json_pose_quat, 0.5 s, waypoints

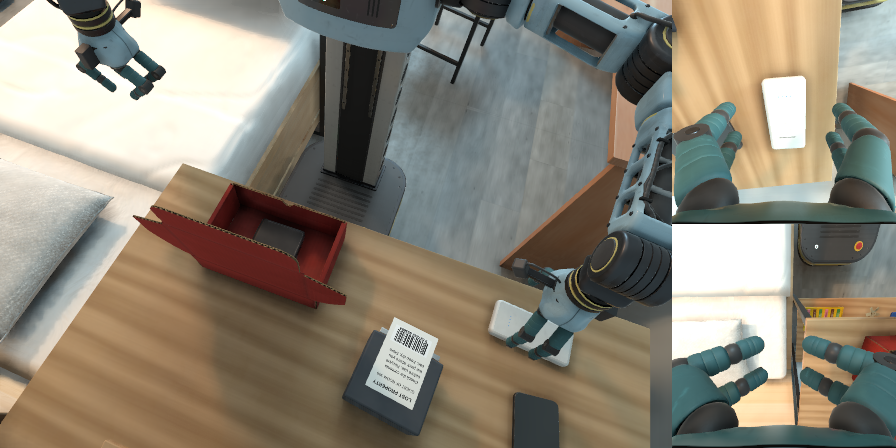R 380 -310 165, 0 -1 -100, 0 100 -1, 32, tips 19 -25 109, 19 24 109, -19 24 109, -19 -24 109. L 488 478 85, -1 -1 -100, -99 15 0, 101, tips 19 59 131, 19 -58 131, -19 -58 131, -19 58 132. Base. Camera 759 211 699, -44 -13 -89, -36 93 4
{"right": {"position": [0.380, -0.310, 0.165], "rotation": [0.002, 0.000, -1.000, 0.003], "gripper": 0.032, "thumb": [0.019, -0.025, 0.109], "index": [0.019, 0.024, 0.109], "middle": [-0.019, 0.024, 0.109], "ring": [-0.019, -0.024, 0.109]}, "left": {"position": [0.488, 0.478, 0.085], "rotation": [0.004, 0.650, -0.760, 0.001], "gripper": 0.101, "thumb": [0.019, 0.059, 0.131], "index": [0.019, -0.058, 0.131], "middle": [-0.019, -0.058, 0.131], "ring": [-0.019, 0.058, 0.132]}, "base": [0.000, 0.000, 0.000]}

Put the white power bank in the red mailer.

{"right": {"position": [0.381, -0.310, 0.165], "index": [0.019, 0.023, 0.108], "middle": [-0.019, 0.023, 0.108]}, "left": {"position": [0.489, 0.504, 0.082], "rotation": [0.000, 0.679, -0.734, 0.002], "index": [0.019, -0.059, 0.131], "middle": [-0.019, -0.059, 0.132]}}
